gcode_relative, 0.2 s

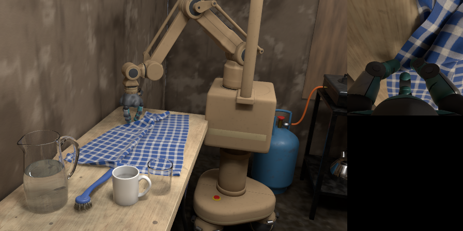R 490 354 41, 0 0 -100, -79 61 0, 22, tips 0 -21 120, 19 11 123, -19 11 123. Camera -14 1713 592, 20 -91 -35, -97 -23 4

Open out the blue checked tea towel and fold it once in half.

G91 G1 X0.4 Y0.4 Z-11.0 A0.0 B0.0 C0.0 S16.9
M100 (thumb) 0.0 -0.6 1.0
M100 (index) 1.6 0.7 2.2
M100 (middle) -1.3 0.8 2.4
